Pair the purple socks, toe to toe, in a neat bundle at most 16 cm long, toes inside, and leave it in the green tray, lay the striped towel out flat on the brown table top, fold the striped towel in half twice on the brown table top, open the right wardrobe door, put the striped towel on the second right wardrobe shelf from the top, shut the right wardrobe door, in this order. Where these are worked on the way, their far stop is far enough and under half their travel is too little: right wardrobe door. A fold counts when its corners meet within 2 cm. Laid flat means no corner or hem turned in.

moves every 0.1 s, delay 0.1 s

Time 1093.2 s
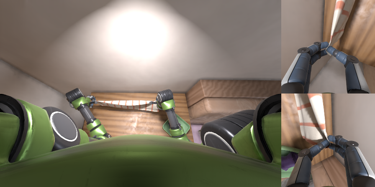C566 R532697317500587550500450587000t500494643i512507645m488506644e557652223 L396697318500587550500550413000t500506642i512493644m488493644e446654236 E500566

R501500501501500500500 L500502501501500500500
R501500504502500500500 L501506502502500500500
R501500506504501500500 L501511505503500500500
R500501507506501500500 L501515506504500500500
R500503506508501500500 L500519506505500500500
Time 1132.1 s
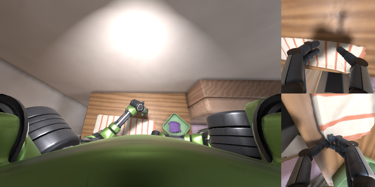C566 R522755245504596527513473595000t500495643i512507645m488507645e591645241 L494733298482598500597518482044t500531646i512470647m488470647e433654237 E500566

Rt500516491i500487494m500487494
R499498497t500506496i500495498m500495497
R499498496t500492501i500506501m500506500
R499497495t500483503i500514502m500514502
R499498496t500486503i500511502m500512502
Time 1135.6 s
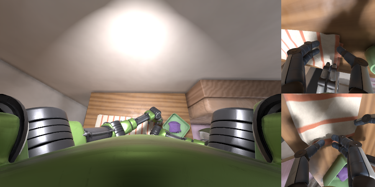C566 R522751257503595531513469594016t500483646i512516647m488516647e589645228 L524751280472595486593523473044t500531646i512470647m488470647e457653255 E500566

R499506500 L502506499
L500505499
hold
hold
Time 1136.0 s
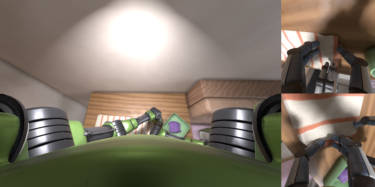C566 R522753257503595531513469594016t500483646i512516647m488516647e588645228 L525753279472595486593523473044t500531646i512470647m488470647e459652255 E500566

R499500499
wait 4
L499500499
L499502499
L499503499
L498504499
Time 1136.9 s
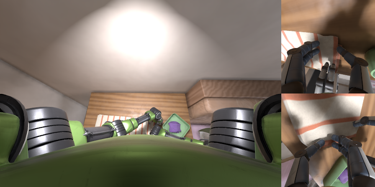C566 R522753257503595531513469594016t500483646i512516647m488516647e588645228 L525754279472595486593523473044t500531646i512470647m488470647e459652255 E500566

L498504499
L498504499
hold
L497503499
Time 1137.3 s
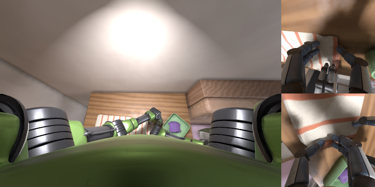C566 R522753257503595531513469594016t500483646i512516647m488516647e588645228 L525755279473595486594523473043t500530645i512470647m488470647e460652256 E500566

Lt500502501
L497502499
Lt500503501
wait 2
R500501500 Lt500503501
R500504500
R500505500 Lt500504501
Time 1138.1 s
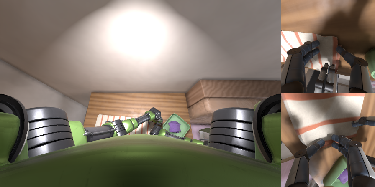C566 R522753257503595531513469594016t500483646i512516647m488516647e588645228 L525755279473595486594523473043t500530645i512470647m488470647e459652256 E500566

R499504500
hold
R499501500
R499501500 Lt500504501
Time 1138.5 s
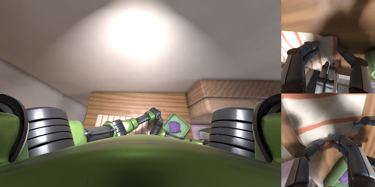C566 R523754257503595531513469594016t500483646i512516647m488516647e587646228 L525755279473595486594523473043t500530645i512470647m488470647e459652256 E500566

hold
R499501500
Lt500505501
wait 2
R500500498
R500500497 L498502499
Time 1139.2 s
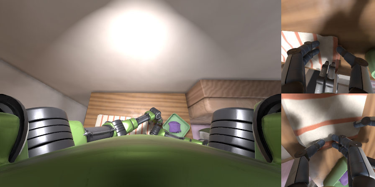C566 R522755257503595531513469594016t500483646i512516647m488516647e587646228 L525755279473595486594523473043t500531645i512470647m488470647e459652256 E500566

R500501495
R500501494t500499500 Lt500505502
R500501493
R499501493i500500499
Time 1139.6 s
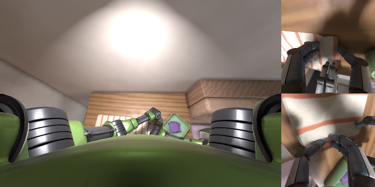C566 R523755256503595531513469594015t500484645i512516647m488516647e587646230 L525755279473595486594523473044t500531645i512470647m488470647e459652256 E500566

R499501493
R499501494
R500501495t500498501 L498502499t500506501
Rt500497501
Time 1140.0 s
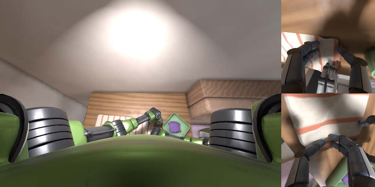C566 R522755254503595531513469594015t500484645i512516646m488516647e589646232 L525754279473595486594523473043t500531646i512470647m488470647e459652256 E500566

R500501498 Lt500506500
Rt500496501
hold
Rt500495502
hold
R500501498t500494502
R500501497 Lt500504501
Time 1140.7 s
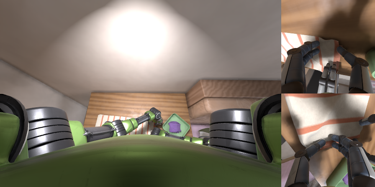C566 R523755253503595531513469594014t500485645i512516646m488516647e589646233 L525754279473595486594523473045t500532645i512470647m488470647e459652256 E500566

R500501495
R500501494t500493502
R500502494
R500502494t500492502
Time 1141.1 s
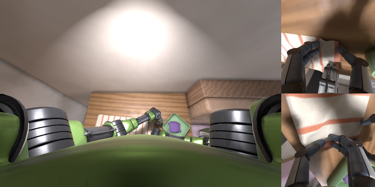C566 R523755252503595531513469594014t500485645i512516646m488516647e590645234 L525754279473595486594523473045t500532645i512470647m488470647e459652256 E500566

R500502494
R500502494 Lt500503501
R500502495t500491503
R500502496
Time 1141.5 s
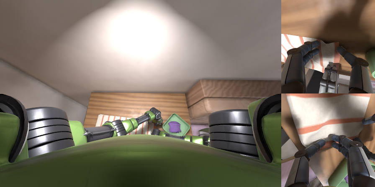C566 R523755251503595531513469594014t500485645i512516646m488516647e590645236 L525754279473595486594523473045t500532645i512470647m488470647e459652256 E500566

hold
Rt500490503
Lt500503501
Rt500489503
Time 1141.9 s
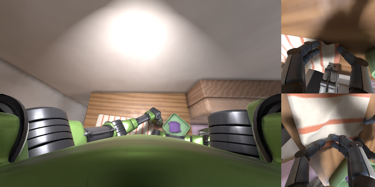C566 R523755250503595531513469594014t500485645i512516646m488516647e591645237 L525754279473595486594523473044t500532646i512470647m488470647e459652256 E500566

hold
R500500499t500488503
R500501499
Rt500488503
hold
Lt500502500
hold
R500501499
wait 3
L498502500t500502501
hold
hold
Rt500491503
L498503499
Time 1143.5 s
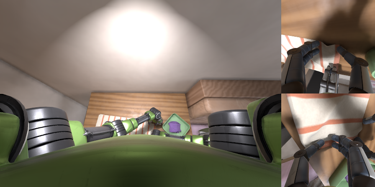C566 R523755250503595531513469594017t500482646i512516646m488516647e591645237 L525755279473595486594523473044t500531646i512470647m488470647e459652256 E500566

R500502500 Lt500501501
L498502499
L498502500
Rt500492502
Lt500502500
R500502499
R500501499
hold
R500501499
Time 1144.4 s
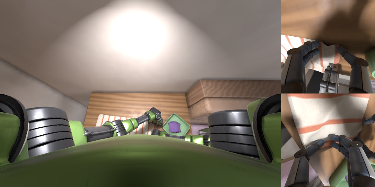C566 R523755250503595531513469594017t500482646i512516646m488516647e591645237 L525755279473595486594523473044t500531645i512470647m488470647e459652256 E500566

R500500499t500493502
hold
Rt500494501
hold
hold
Rt500496501
Lt500501501
Rt500497501
R500500500t500498501
Lt500501500
R499499500t500498500
Rt500499500
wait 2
